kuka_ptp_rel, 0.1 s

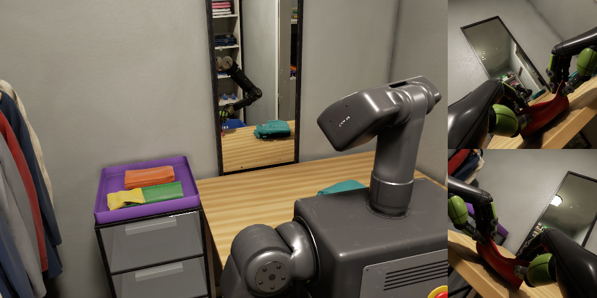R joints 18 40 -63 112 -71 -31 107, 459 -34 854, 70 44 -56, 49 28 83, 2, tips 15 38 124, 20 56 125, 4 56 125, -13 49 122, -28 51 109. L joints -7 23 -27 114 -46 -6 64, 455 62 855, 72 -40 -56, -50 25 -83, 0, tips 18 -41 124, 24 -56 126, 3 -53 125, -12 -48 121, -27 -51 110. Torso joints 405. Base. Camera -412 358 1580, 90 -17 -40, -21 -98 -6

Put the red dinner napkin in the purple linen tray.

R: PTP_REL {A1 1.07, A2 0.40, A3 -0.12, A4 0.69, A5 3.65, A6 -0.03, A7 -1.82}
R: GRIP(0.0)
L: PTP_REL {A1 2.35, A2 2.56, A3 -2.49, A4 1.16, A5 2.59, A6 -3.54, A7 0.28}
L: GRIP(0.6)
